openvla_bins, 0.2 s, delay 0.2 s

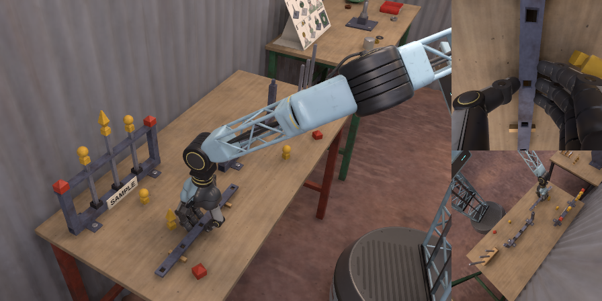R -74 220 1243, -5 78 63, -86 -36 37, 22, tips 0 -22 174, 30 23 177, 0 23 177, -30 23 177. Base. Camera 964, 0 -79 -61

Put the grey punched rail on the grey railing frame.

128 119 121 128 128 128 12 128 128 128 128 128 128 128 128 128 128 128 128 128 128 128
